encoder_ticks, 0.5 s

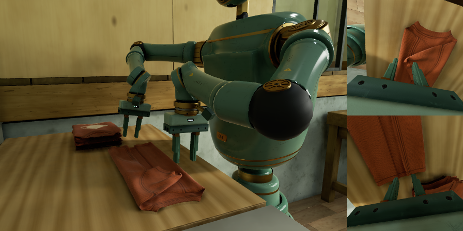R joints 109 48 -119 127 -133 79 -28, 425 -200 865, 19 0 -98, 98 0 19, 34. L joints 73 36 -80 132 110 -124 45, 351 118 871, 5 1 -100, 100 0 5, 38. Torso joints 280. Base. Camera 623 689 1111, -38 -90 -19, -92 39 -1
3284,2595,693,3497,530,2948,1726,34,2881,2462,1138,3548,3303,638,2555,38,280,0,0,2048

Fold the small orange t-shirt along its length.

3339,2612,716,3475,663,2996,1617,34,2946,2474,1157,3523,3410,641,2530,38,280,0,0,2048
